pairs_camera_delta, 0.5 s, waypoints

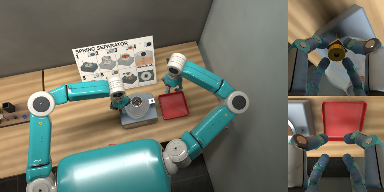R 136 -45 1141, 1 40 91, 84 49 -23, 37, tips 0 -25 123, 25 0 123, 0 25 123, -25 0 123. L -114 51 1159, 1 40 92, -40 -84 37, 35, tips 0 24 123, 24 0 123, 0 -24 123, -24 0 123. Base. Camera 1246, -1 -40 -92

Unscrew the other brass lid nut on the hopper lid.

R: position x=+0 y=+0 z=+0 grip=-1 index index_x=+0 index_y=+0 index_z=+0 middle middle_x=+0 middle_y=+0 middle_z=+0 ring ring_x=+0 ring_y=+0 ring_z=+0 | L: position x=+0 y=+0 z=+0 rotation rx=+0.3 ry=+23.2 rz=+52.6 grip=+1 thumb thumb_x=+0 thumb_y=+0 thumb_z=+0 index index_x=+0 index_y=+0 index_z=+0 middle middle_x=+0 middle_y=+0 middle_z=+0 ring ring_x=-1 ring_y=+0 ring_z=+0 | base forward=+0 left=+0 turn_left=+0.0
